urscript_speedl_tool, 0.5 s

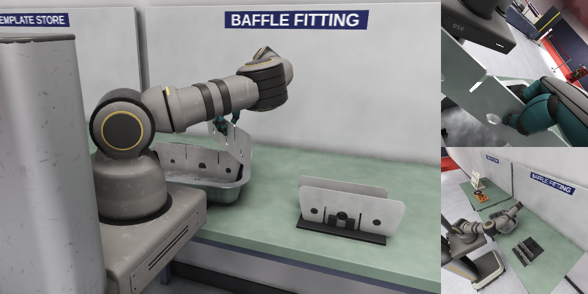R 14 296 954, -6 100 -2, -97 -6 -25, 0, tips 12 33 104, 20 42 105, 7 43 104. Base. Camera 483, 0 34 94, 100 0 0

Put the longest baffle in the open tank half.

speedl(in_tool([-0.100, 0.142, 0.011, -0.03, 0.10, -1.13]), a=5)
rq_move(254)
set_thumb([0.000, 0.000, 0.000])
set_index([0.000, 0.000, 0.000])
set_middle([0.000, 0.000, 0.000])
set_base([0.000, 0.000, 0.000])
